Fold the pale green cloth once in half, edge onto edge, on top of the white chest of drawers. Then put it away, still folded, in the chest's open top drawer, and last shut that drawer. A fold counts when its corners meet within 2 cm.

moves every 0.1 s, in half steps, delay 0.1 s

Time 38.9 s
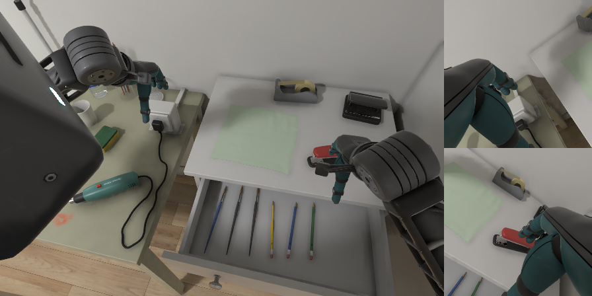C554 R558626321500600499523501597096t515488623i521606624m504606625r487607622e593625231 L456612368500600500478500403096t515512623i521394624m504394625r487393622e369602323

hold
R500498500 L500498500
R500490500e500490500 L500490500e500490500
R500478500e500478500 L500478500e500478500
R500468500e499468498 L500468500e500468500
R500462500e500460500 L500462500e500460500
R500454500e501456504 L500454500e501456502
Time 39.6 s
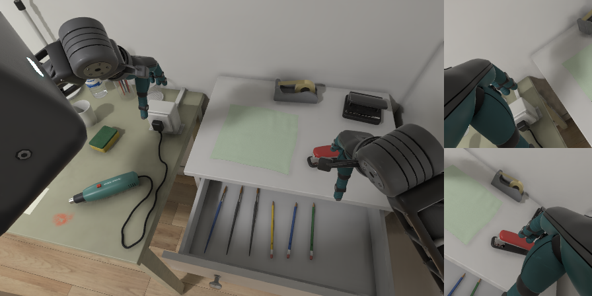C554 R558622321500600499523501597096t515488623i521606624m504606625r487607622e593621231 L456608368500600500478500403096t515512623i521394624m504394625r487393622e369598323

R500450500e500458506 L500450500e502458501
R500452500e499458504 L500452500e502458501
R500458500e500458500 L500458500e500458500
R500460500e500458500 L500460500e500458500
R500460500e500458500 L500460500e500458500
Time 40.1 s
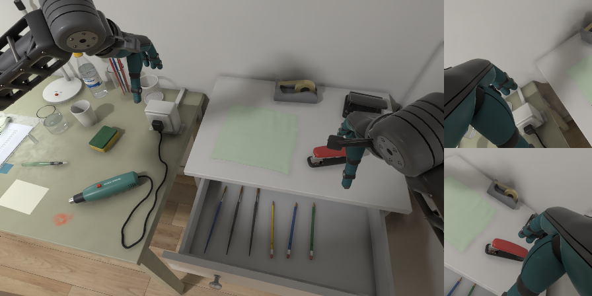C554 R558609321500600499523501597096t515488623i521606624m504606625r487607622e593609232 L456595368500600500478500403096t515512623i521394624m504394625r487393622e370586323

R500462500e499460498 L500462500e500460500
R500460500e500460500 L500460500e500460500
R500460500e500460500 L500460500e500460500
R500458500e500460500 L500458500e500458500
R500458500e500458500 L500458500e500458500
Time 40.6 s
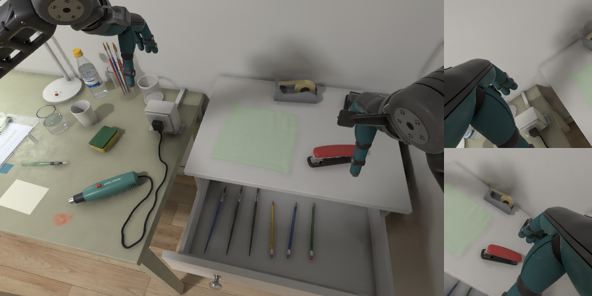C554 R558598321500600499523501597096t515488623i521606624m504606625r487607622e593598232 L456584368500600500478500403096t515512623i521394624m504394625r487393622e370575323

R500460500e500458500 L500460500e500460500
R500460500e500460500 L500460500e500460500
R500460500e500460500 L500460500e500460500
R500460500e500460500 L500460500e500460500
R500462500e500460500 L500462500e500462500
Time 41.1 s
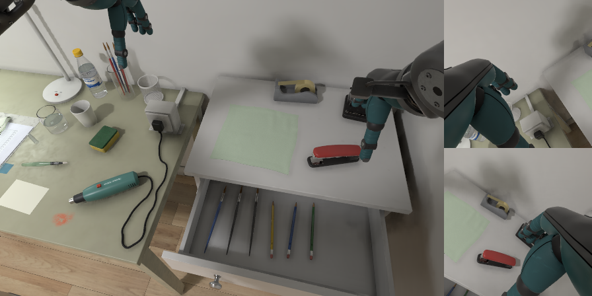C554 R558587321500600499523501597096t515488623i521606624m504606625r487607622e593587232 L456573368500600500478500403096t515512623i521394624m504394625r487393622e370563323

R500462500e500460500 L500460500e500460500
R500462500e500460500 L500462500e500460500
R500462500e500462500 L500462500e500462500
R500462500e500464500 L500464500e500464500
R500466500e499464498 L500466500e500464500
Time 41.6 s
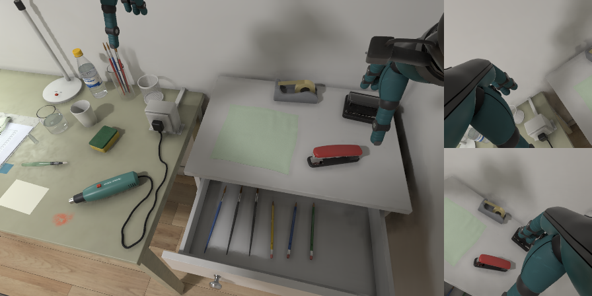C554 R558576321500600499523501597096t515488623i521606624m504606625r487607622e593576232 L456562368500600500478500403096t515512623i521394624m504394625r487393622e370553323

R500472500e498466494 L500472500e498466499
R500482500e498474494 L500482500e498476499
hold
hold
hold
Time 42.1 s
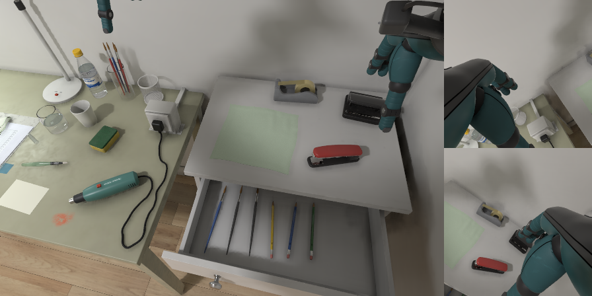C554 R558570321500600499523501597096t515488623i521606624m504606625r487607622e593569231 L456556368500600500478500403096t515512623i521394624m504394625r487393622e369546323

hold
hold
B501500500
B510500500
B524500500
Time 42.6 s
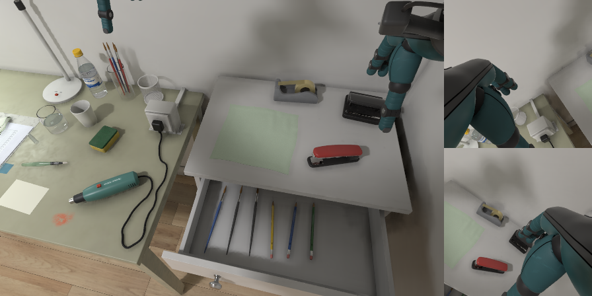C554 R558570321500600499523501597096t515488623i521606624m504606625r487607622e593569232 L456556368500600500478500403096t515512623i521394624m504394625r487393622e369546323

B536500500
B538500500
B528500500
B512500500
hold
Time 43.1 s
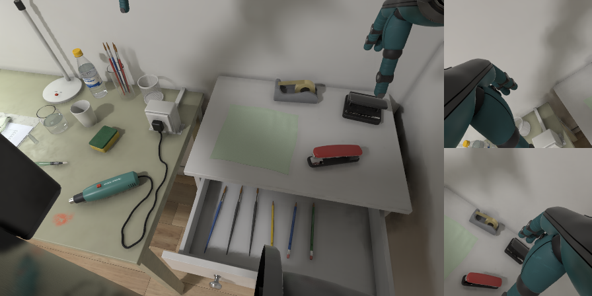C554 R562570338500600499523500597096t515488623i521606624m504606625r487607622e597569247 L460556385500600500478500403096t515512623i521394624m504394625r487393622e373546338

hold
hold
hold
hold
R496520501t500506501i500494501m500493500r500493500 L507524494t500494501i500506501m500507500r500507500
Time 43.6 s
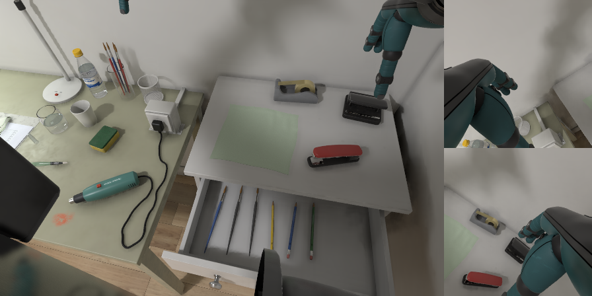C554 R562570337500600499523501597096t515488623i521606624m504606625r487607622e597569247 L459556384500600500478500403096t515512623i521394624m504394625r487393622e373546339

R491540505t500512501i500488501m500488500r500488500 L515548487t500489501i500512501m500512500r500512500
R487554504500502500500t500512501i500486501m500488500r500488500 L520566482500502500500t500488501i500514501m500512500r500512500
R485560506t500512500i500489500m500488500r500488500 L522572481t500487500i500512500m500512500r500512500
R484568509t500512500i500489500m500488500r500488500 L522582477500502500500t500488500i500511500m500512500r500512500
R484574509500502500500t500512500i500489500m500488500r500488500 L526588476500502500500t500488500i500511500m500512500r500512500
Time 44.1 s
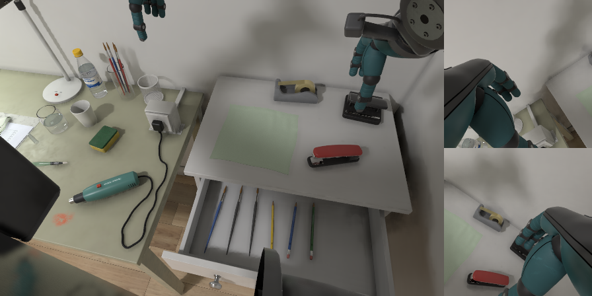C554 R558585338501600499523501597067t515505624i521587626m504588625r488588622e595574243 L465574379500600500477500403067t515494624i521413626m504412625r488412622e373554337

R482578509t500512500i500489500m500488500r500488500 L528596473500502500500t500488500i500511500m500512500r500512500e505538490
R482582509500502500500t500501500i500500499m500499500r500494500 L529600473500502500500t500499500i500501500m500501500r500506500e507538490
R479584508501502502500t500505500i500498500m500499500r500495500 L529602473500502500500t500494500i500502500m500501500r500505500e511542488
R479586508502502501500t500502500i500496500m500495500r500497500 L531602472500502500500t500497500i500504500m500505500r500503500e513544488
R481586508502502499500t500504500i500495500m500495500 L529602473500502500500m500505500r500503500e515544487
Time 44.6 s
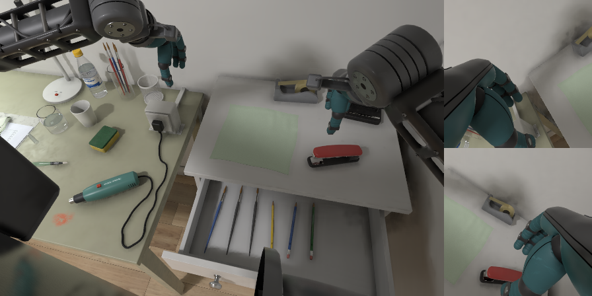C554 R553607341500600500525500597048t515516624i521578625m504579625r488576622e590582240 L473601372500600500475500403047t515484625i521422626m504421625r488424622e376566334

R480582510500502500500t500499500i500499500m500499500 L529600473500502500500t500501500i500501500m500501500e516544485
R482578509500502500500t500506499i500497499m500499499 L528596473499502498500t500494499i500504499m500501499e518542484
R481576508t500503500i500498500m500498500 L528592475t500498500i500501500m500502500e520540484
R483572507502502499500t500505500i500497500 L524586476502502499500t500496500i500504500m500502500e521536486
R486564508t500499500i500501500m500501500 L523578479t500501500i500499500
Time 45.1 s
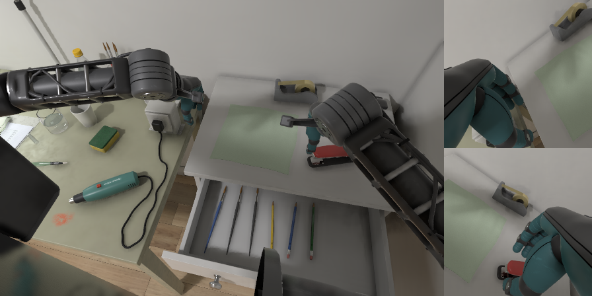C554 R548627343500600500526500596040t515520624i521574625m504575625r488575622e585588239 L480625366500600499473499404039t515480624i521427625m504425625r488425622e381575331

R487556506500502500500t500499500i500501500m500499500 L518566482500502500500
R489544505i500501500 L514554485
R495524504m500499500 L508530491
R498508501 L503510497
L501500502
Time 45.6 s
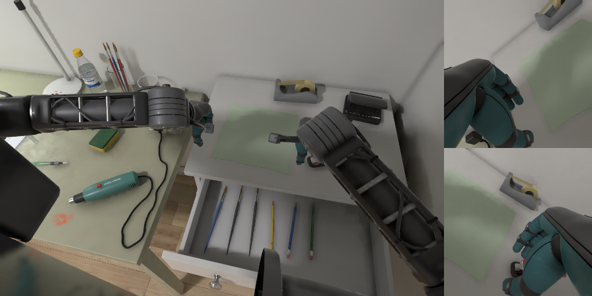C554 R546639344500600500528500596040t515519624i521575625m504574625r488575622e580594239 L483639362500600500472500404040t515481624i521426625m504425625r488425622e385582328

hold
R499502502 L503500503
R498512521 L511510517
R498524542 L522522533
R499528552 L529526542
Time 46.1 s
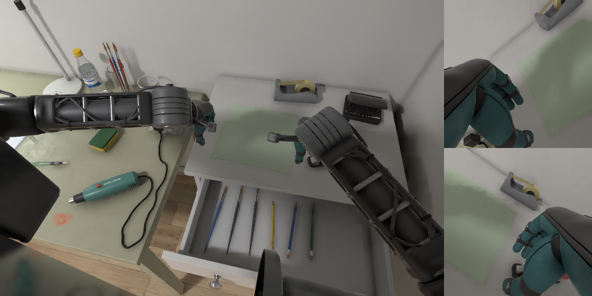C554 R546641347500600500528500596040t515519624i521575625m504574625r488575622e579595240 L485640364500600500472500404040t515481624i521426625m504425625r488425622e386582328

R499532552 L529528543e540498509
R496540564 L536536552500502500500
R495548576 L543544562
R495548576 L541544561
R498546563 L536540550
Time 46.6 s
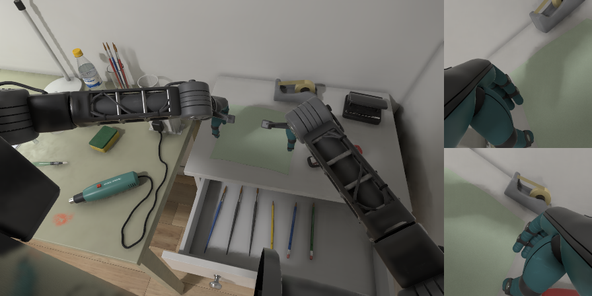C554 R545653366500600499528501596040t515519624i521575625m504574625r488575622e567600257 L496651380500600499472499404040t515481624i521426625m504425625r488425622e403583329

R497542545 L525538534
R500536527502502499500 L515534523
R500530515 L508530512
R500526506 L504526505
R501522502 L501522502
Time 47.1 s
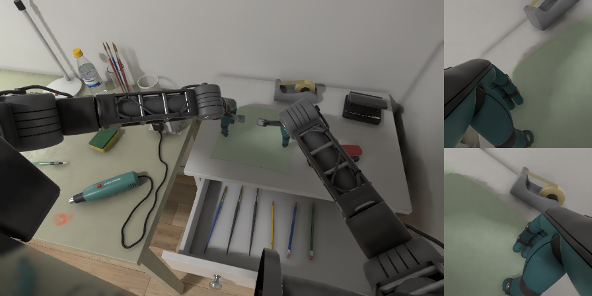C554 R545662374500600500528500596040t515519624i521575625m504574625r488575622e562601263 L500660386500600499472499404040t515481624i521426625m504425625r488425622e412584328

R500522500 L500520500
R500518500 L500518500
R500516500 L500514500
L498512499
Rt501505500i500499500r500494500
